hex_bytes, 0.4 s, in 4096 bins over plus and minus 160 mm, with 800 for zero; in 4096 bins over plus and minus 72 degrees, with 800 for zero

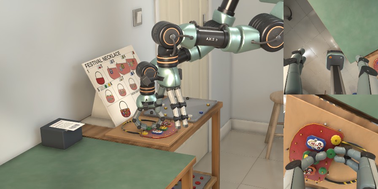R -1 674 1749, 0 100 0, -100 0 6, 16, tips 0 -18 129, 12 15 130, -12 15 130. L 59 456 1286, 0 100 0, -41 0 91, 126, tips 0 75 145, 12 -74 147, -12 -74 147. Base. Camera 699, -1 29 96, 100 4 0

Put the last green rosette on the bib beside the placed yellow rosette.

7FF7FF81A800800800E70800800800800800800800800800800800800800800800000800800800800800800800800800800800800
